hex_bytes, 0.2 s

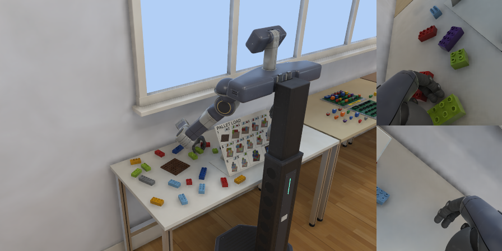R 578 973 2003, 0 100 0, -58 0 81, 52, tips 14 14 124, 24 81 125, 6 80 125, -10 40 66, -21 39 59. L 56 1122 1853, 1 100 0, -79 0 -61, 52, tips 15 -14 124, 24 -80 125, 6 -80 125, -10 -40 66, -21 -39 59. Base. Camera 1917, 0 46 89, 100 1 0

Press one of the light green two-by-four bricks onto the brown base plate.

800800800800800800752800800800800800800800800800800800800800800800803806836800800800757800800800800800800800800800800800800800800800800800800
